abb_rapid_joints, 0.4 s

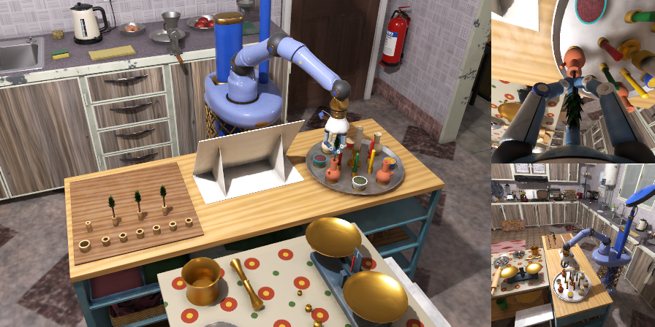R joints -11 50 15 61 -14 66 -50, 643 190 150, 8 0 -100, 24 97 2, 1, tips 0 -6 147, 7 5 146, -9 5 147. Torso joints 590. Base. Camera 1947 -612 1176, -77 25 -59, 31 95 0
MoveAbsJ [-11.1,50.3,14.8,61.3,-14.2,65.9,-50.2], vmax, fine, tool0;
g_MoveTo 0.8;
Set_thumb [0.0,-6.1,146.7];
Set_index [7.3,4.9,146.5];
Set_middle [-9.0,4.9,147.5];
Set_torso [590.1];
Set_base [0.0,0.0,0.0];

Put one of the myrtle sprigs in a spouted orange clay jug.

MoveAbsJ [-11.1,50.8,14.7,61.9,-14.3,64.7,-50.1], vmax, fine, tool0;
g_MoveTo 0.0;
Set_thumb [-1.0,-0.9,144.0];
Set_index [-1.7,1.9,141.7];
Set_middle [3.9,-1.1,140.5];
Set_base [0.0,0.2,0.0];
